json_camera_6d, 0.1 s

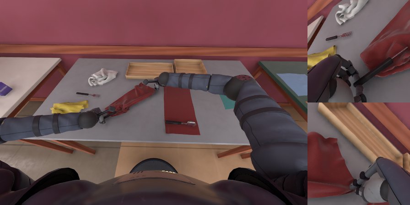R 25 -98 757, -2 56 83, -16 -82 55, 0, tips 11 46 123, 24 46 124, 6 65 124, -10 43 56, -22 42 51. L -316 106 640, 0 58 81, 53 69 -49, 0, tips 18 -35 106, 19 -55 108, 6 -45 63, -11 -43 56, -22 -42 51. Base. Head 0 54. Camera 585, 0 -58 -81
{"right": {"position": [0.025, -0.098, 0.757], "rotation": [-0.988, 0.119, -0.103, -0.156, -0.822, 0.548], "gripper": 0.000, "thumb": [0.011, 0.046, 0.123], "index": [0.024, 0.046, 0.124], "middle": [0.006, 0.065, 0.124], "ring": [-0.010, 0.043, 0.056], "little": [-0.022, 0.042, 0.051]}, "left": {"position": [-0.316, 0.106, 0.640], "rotation": [0.851, -0.427, 0.306, 0.526, 0.694, -0.493], "gripper": 0.000, "thumb": [0.018, -0.035, 0.106], "index": [0.019, -0.055, 0.108], "middle": [0.006, -0.045, 0.063], "ring": [-0.011, -0.043, 0.056], "little": [-0.022, -0.042, 0.051]}, "base": [0.000, 0.000, 0.000], "head": [-0.001, 0.950]}

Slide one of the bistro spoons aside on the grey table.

{"right": {"position": [0.026, -0.103, 0.760], "rotation": [-0.988, 0.118, -0.099, -0.153, -0.823, 0.548], "gripper": 0.000, "thumb": [0.016, 0.053, 0.121], "index": [0.022, 0.043, 0.123], "middle": [0.007, 0.064, 0.123], "ring": [-0.010, 0.043, 0.056], "little": [-0.022, 0.042, 0.051]}, "left": {"position": [-0.328, 0.112, 0.637], "rotation": [0.868, -0.403, 0.289, 0.496, 0.707, -0.503], "gripper": 0.000, "thumb": [0.018, -0.039, 0.104], "index": [0.020, -0.051, 0.105], "middle": [0.006, -0.045, 0.063], "ring": [-0.011, -0.043, 0.056], "little": [-0.021, -0.041, 0.052]}, "base": [0.000, 0.000, 0.000], "head": [-0.001, 0.949]}
